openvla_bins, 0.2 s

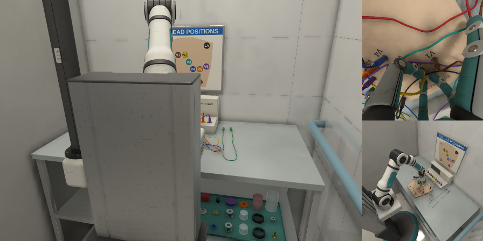R -60 70 1286, 3 94 35, 32 -34 88, 16, tips 0 -10 130, 111 -36 130, 14 18 142, -7 13 132, -111 -36 130. Base. Camera 570, -3 -94 -35

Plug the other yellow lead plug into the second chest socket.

128 130 128 128 128 128 2 128 128 128 128 128 128 128 128 128 128 128 128 128 128 128 128 128 128
